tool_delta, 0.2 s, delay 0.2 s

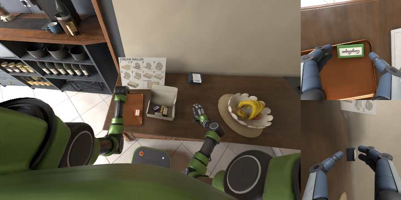R 366 749 375, -25 12 96, -3 -99 12, 36, tips 0 -27 145, 12 26 147, -12 26 147. L -242 803 505, -25 97 7, 28 0 96, 90, tips 0 54 146, 12 -53 146, -12 -53 147. Base. Camera 839, 0 86 51, 100 0 0

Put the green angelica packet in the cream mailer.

R500500500500500500501t500500500i500500500m500500500 L499500513499500500501t500500500i500500500m500500500 B500500500
